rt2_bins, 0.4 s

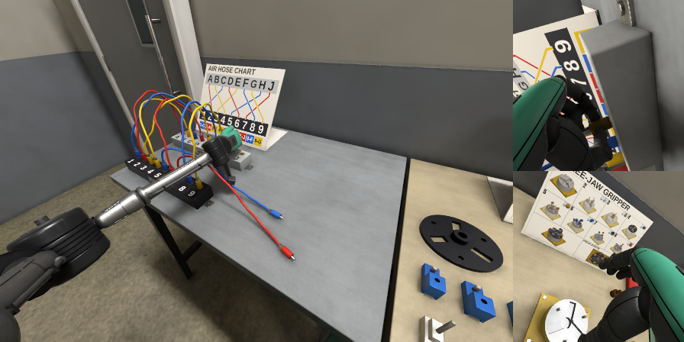R 297 -500 347, 1 0 -100, 86 -51 1, 96, tips 15 -12 123, 21 106 124, 4 106 125, -13 107 122, -28 104 102. L 760 325 55, 56 73 -39, -80 60 -2, 1, tips 19 -35 106, 18 -58 108, 6 -45 62, -10 -43 55, -22 -42 51. Base. Head 15 26. Camera 183 24 412, 76 23 -61, 25 -97 -5

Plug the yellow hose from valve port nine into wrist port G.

0 128 128 128 128 128 128 0 128 128 128 128 128 128 128 128 128 128 128 128 128 128 128 127 128 126 128 128 128 255 126 139 135 124 117 138 128 128 128 128 128 128 128 128 128 128 128 128 128 128
